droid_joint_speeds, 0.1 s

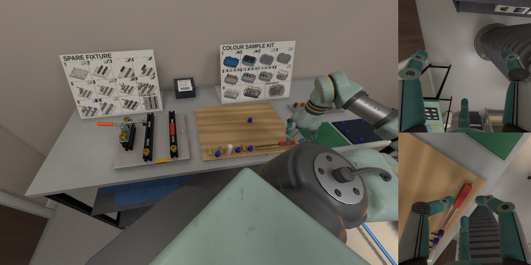R joints 105 129 -101 116 -136 116 -16, 105 -607 65, 0 1 -100, -81 58 0, 48, tips 0 -32 147, 28 16 147, -28 16 147. L joints -3 128 24 124 -79 100 -80, 307 332 324, 0 0 -100, 0 -100 0, 142, tips 0 82 147, 71 -41 147, -71 -41 147. Torso joints 377. Base. Head -43 49. Camera 79 -54 549, 48 -45 -75, -68 -74 0

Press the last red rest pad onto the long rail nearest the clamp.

[0.00, 0.00, -0.01, -0.01, 0.00, -0.01, 0.00, 0.66, 0.000, 0.000, 0.000, 0.000, 0.000, 0.000, 0.000, 0.000, 0.000, 0.00, 0.00, 0.00, 0.00, 0.00, 0.00, 0.00, 0.00, 0.000, 0.000, 0.000, 0.000, 0.000, 0.000, 0.000, 0.000, 0.000, 0.000, 0.000, 0.000, 0.00, 0.00, 0.00]
